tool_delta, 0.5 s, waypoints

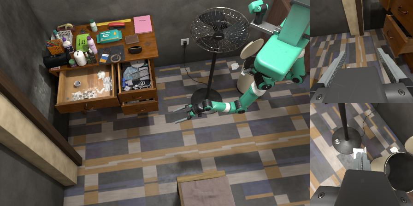R 641 1758 1376, -43 81 39, 56 -10 82, 2. L 33 1611 883, -87 48 -6, -7 0 100, 80. Base. Camera 2308, -6 85 53, 100 7 0

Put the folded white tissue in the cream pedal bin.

R423658590467480552503 L500500500 B500500500
